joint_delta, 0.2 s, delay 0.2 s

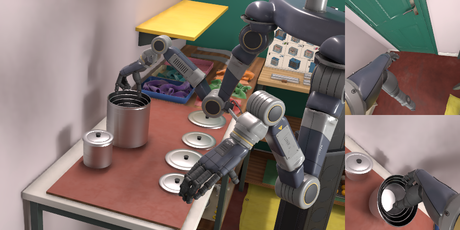R joints 45 25 -4 99 10 -87 -10, 452 -483 227, 0 0 -100, 89 -47 0, 54, tips 15 2 126, 18 92 127, 5 50 102, -13 51 106, -26 58 104. L joints 34 27 -17 118 12 -107 2, 455 301 301, 0 0 -100, -98 -19 0, 96, tips 15 29 113, 21 -123 113, 4 -123 114, -13 -124 111, -29 -119 91. Torso joints 728. Base. Camera 896 1106 910, -34 -84 -42, -94 33 9

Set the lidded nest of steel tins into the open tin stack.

R500500500500500500500517t500486497i497513497m501494473r504489462l506480458 Lt499500500i500500500m500500500r500500500l500499499 B500500500
